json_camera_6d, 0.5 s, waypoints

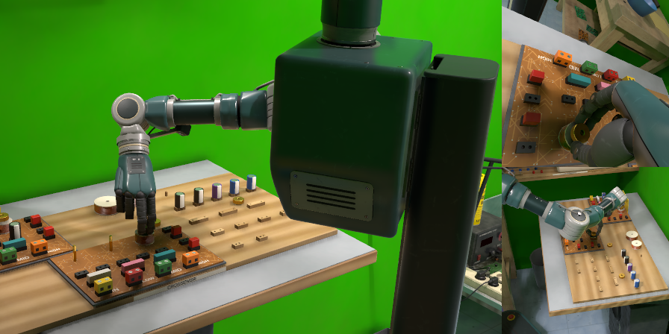R -210 113 1478, -4 93 36, 21 36 -91, 20, tips 15 28 124, 24 63 125, 7 63 126, -10 40 66, -21 39 59. Base. Camera 705, 4 -93 -36
{"arm": {"position": [-0.210, 0.113, 1.478], "rotation": [0.978, -0.037, 0.207, 0.206, 0.363, -0.909], "gripper": 0.020, "thumb": [0.015, 0.028, 0.124], "index": [0.024, 0.063, 0.125], "middle": [0.007, 0.063, 0.126], "ring": [-0.010, 0.040, 0.066], "little": [-0.021, 0.039, 0.059]}, "base": [0.000, 0.000, 0.000]}

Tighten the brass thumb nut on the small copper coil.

{"arm": {"position": [-0.210, 0.113, 1.479], "rotation": [0.744, 0.277, -0.608, -0.667, 0.244, -0.704], "gripper": 0.003, "thumb": [0.017, 0.046, 0.119], "index": [0.023, 0.054, 0.122], "middle": [0.006, 0.052, 0.122], "ring": [-0.010, 0.040, 0.060], "little": [-0.020, 0.040, 0.054]}, "base": [0.000, 0.000, 0.000]}
